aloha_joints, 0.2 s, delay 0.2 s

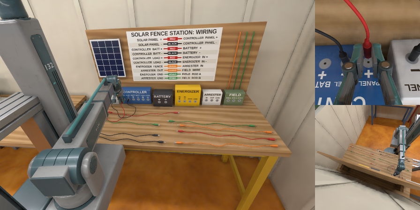R joints -97 91 92 92 -3 -69 8, -33 725 59, 0 38 -93, -100 0 0, 11. Torso joints 630. Base. Camera 401 -263 673, -13 83 -54, 99 12 -5
[-1.701, 1.586, 0.092, 0.092, -0.055, -1.203, 0.138, 0.12, 0.630, 0.000, 0.000, 0.000]

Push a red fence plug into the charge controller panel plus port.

[-1.698, 1.587, 0.097, 0.097, -0.054, -1.205, 0.135, 0.00, 0.630, 0.000, 0.000, 0.000]
